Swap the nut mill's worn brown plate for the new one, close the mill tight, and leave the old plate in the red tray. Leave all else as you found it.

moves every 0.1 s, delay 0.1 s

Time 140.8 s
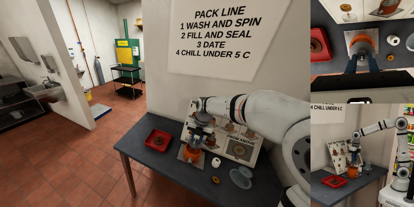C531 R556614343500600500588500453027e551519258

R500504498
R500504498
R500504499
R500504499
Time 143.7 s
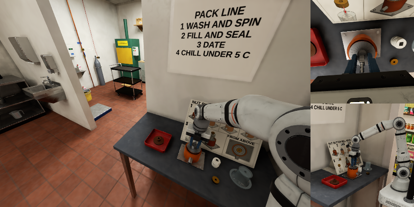C531 R556623343500600500588500453027e551520262

R500501500
R500501500
R500501500
R500501500
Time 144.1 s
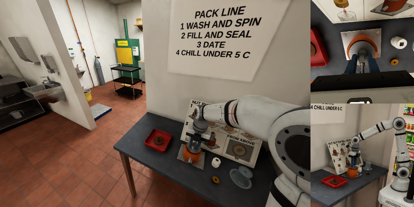C531 R556624343500600500588500453027e551520262

R500501500
R500502500
R501502500
R500501500
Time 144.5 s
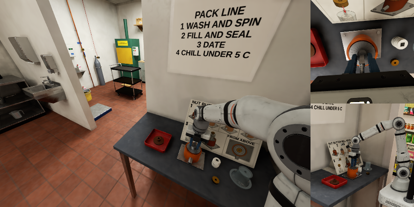C531 R556625343500600500588500453027e551520263

R500501500
R500502500
R500502500
R500501500
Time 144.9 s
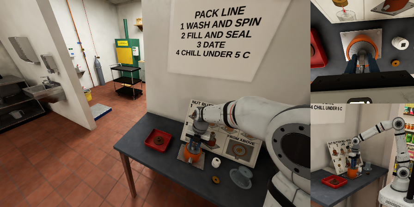C531 R556626343500600500588500453027e551521263

R500500500
R500500500
R500500499
R500501500
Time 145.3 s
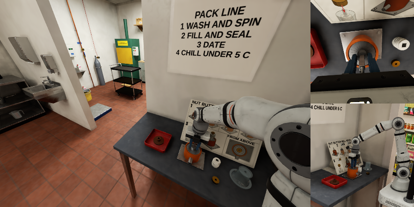C531 R556627343500600500588500453027e551521264

hold
R500501500
hold
R500500500
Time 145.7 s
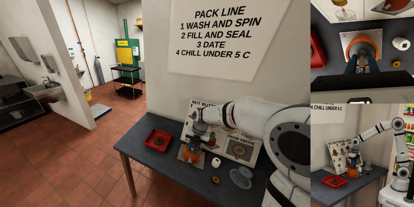C531 R556628343500600500588500453027e551521264

R500500500
R501501500
R501502500
hold
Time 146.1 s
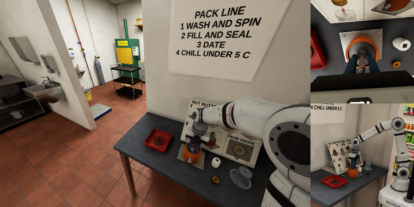C531 R556628343500600500589500453027e551521264

R501502500
R501499500
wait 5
R501500500500500500517
hold
hold
hold
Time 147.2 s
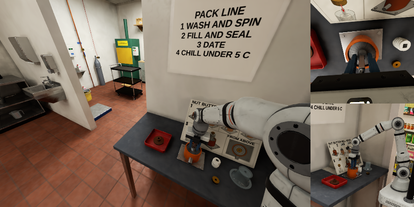C531 R556628343500600500588500453028e552521264

hold
hold
hold
hold
R500494500
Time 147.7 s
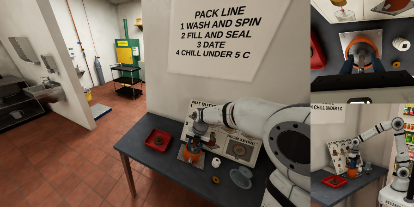C531 R557628343500600500588500453044e551521264

R500487501
R500479501
R501474502
R500469501
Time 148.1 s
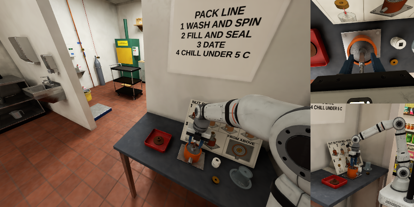C531 R557621344500600500588500453044e551520262

R499465500
R501465497
R508470494
R520482490
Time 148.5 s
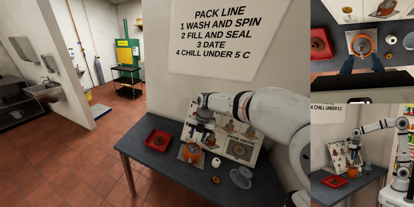C531 R557607343500600500589500453044e551519256

R530494488500500500504
R534507485
R533515484500500499506
R530520485
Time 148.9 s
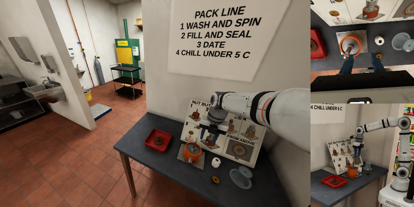C531 R570606337499600500588501453049e552518251

R527522487
R523525490
R518529491
R514532492
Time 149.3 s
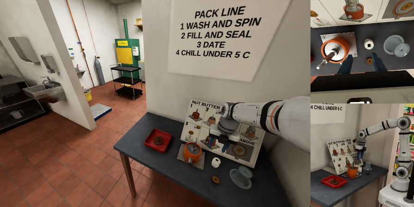C531 R581616332500600500589500453050e554518252

R512534493
R509536495
R506537497
R503533499500500500500
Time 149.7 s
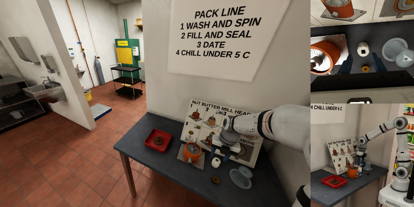C531 R585632330500600500589500454050e558520258

R501527500
R501520500
R501515500
R501508500
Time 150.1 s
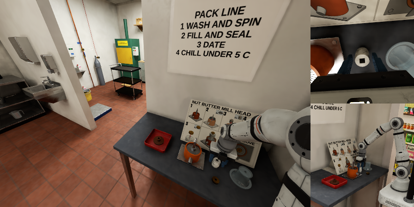C531 R586643329500600500589500454050e561522265

hold
hold
R500504500500500500493
R500508501
R500506501
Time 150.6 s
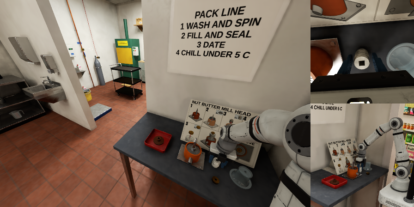C531 R586645330500600500589500454050e562522267

hold
hold
hold
hold
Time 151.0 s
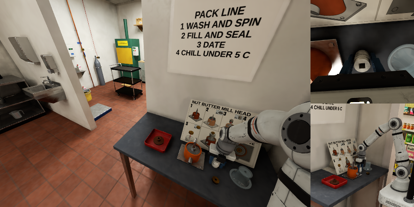C531 R586646330500600500589500454043e562523268

hold
R500500500500500500495
hold
R500500501
hold
R500499500500500500493
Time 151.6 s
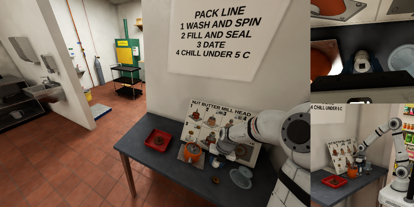C531 R586646330500600500589500454038e562523268

hold
hold
R500500500
R500500500500500500493
R500500500500500500504
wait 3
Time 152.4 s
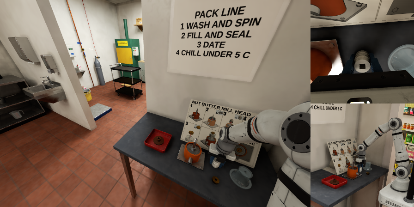C531 R586646330500600500589500454036e562523268

hold
R499495500
R499490500
R499482499
R499475498
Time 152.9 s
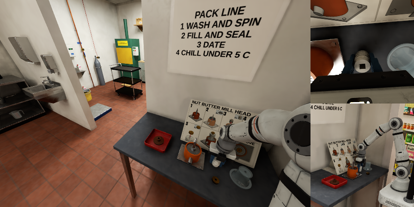C531 R586643330500600500589500454036e562522267

R499469498
R497466499
R494465502
R492465504
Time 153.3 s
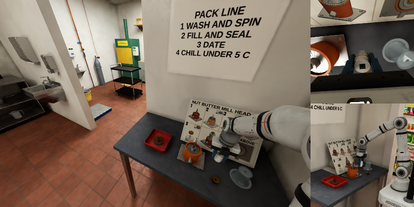C531 R585630330500600500589500453036e558520258

R491466505
R491468506
R490469507
R488471508
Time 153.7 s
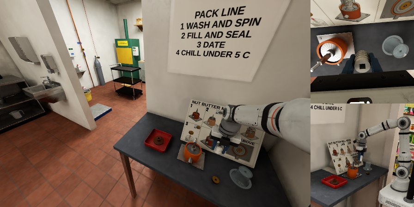C531 R581615332500600500589500453036e555518252

R482475509
R476478510
R473481510
R472483510
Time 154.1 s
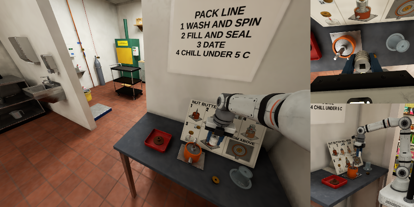C531 R573605336500600500589500453036e553518250

R471489512
R471495513
R474499514
R479501512
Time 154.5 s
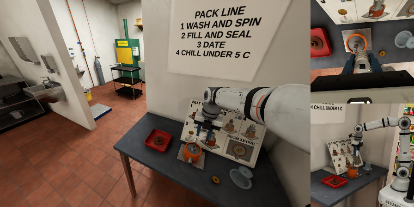C531 R560601341500600500589499453036e551518251

R489506506
R497510501
R501507499
hold
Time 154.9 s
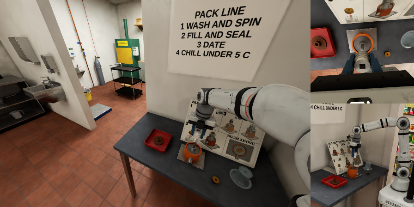C531 R556604343500600500589500454036e551519254

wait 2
R500501500
R500503500
R500504500
R500504501
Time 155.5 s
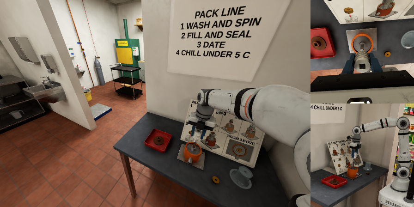C531 R556604343500600500589500453036e551519255

R500505501
R500505501
R500505500
R500505499
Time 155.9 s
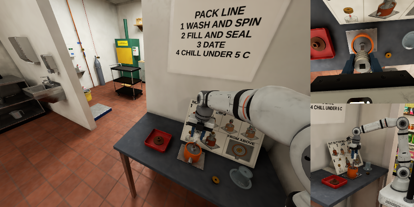C531 R556606344500600500589500454036e551519256

R500505500
R500505500
R500505500
R500506499
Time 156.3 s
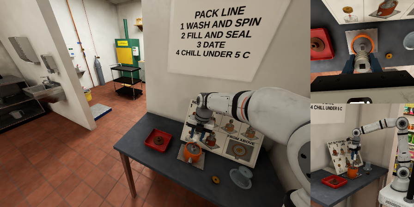C531 R556609344500600500589500454036e551519256

R500506499
R500505499
R500503500
R500502501
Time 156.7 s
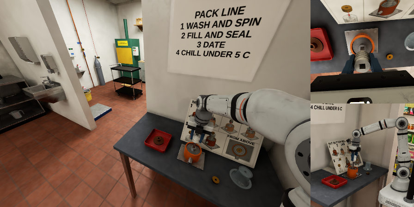C531 R556611343500600500589500454036e551519257

R500502501
hold
R500501500
hold
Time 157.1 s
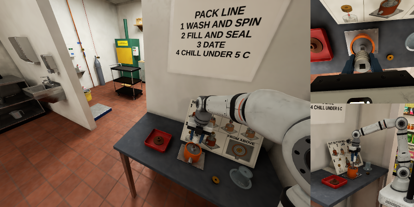C531 R556612344500600500589500454036e551519258

R501501500
hold
R500500499
R499500499
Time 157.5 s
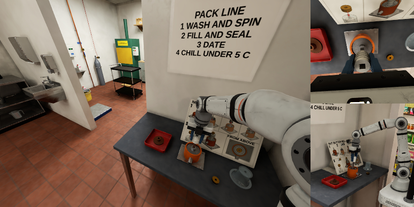C531 R556613344500600500589500454036e551519258

R499501500
hold
R500502500
hold
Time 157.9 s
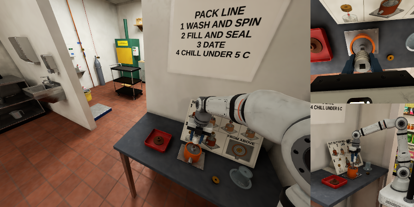C531 R556613344500600500589500454036e551519258

R500501500
R500502500
R500503500
R500504500
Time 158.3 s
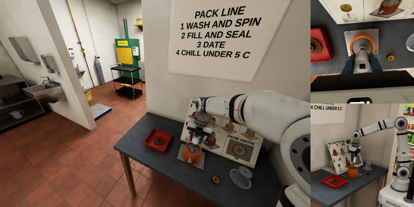C531 R556614344500600500589500454036e551519258

R500504500
R500504500
R500504500
R500504500
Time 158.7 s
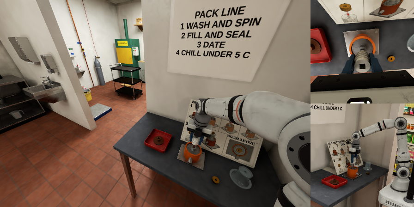C531 R556616344500600500589500454036e551520259

R500504500
R500504500
R500505500
R501505499
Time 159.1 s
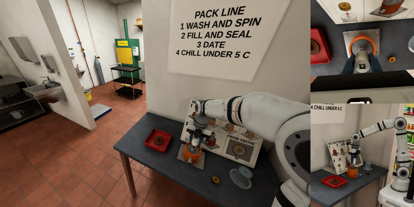C531 R556618344500600500589500454036e551520260

R501504499
R500504500
R500505500
R500505500
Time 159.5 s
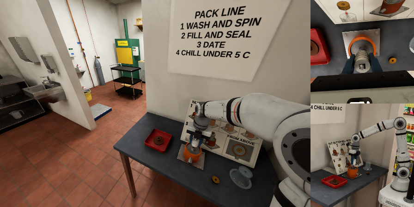C531 R556620344500600500589500453036e551520261

R500504499
R499503499
R499503500
R499504499
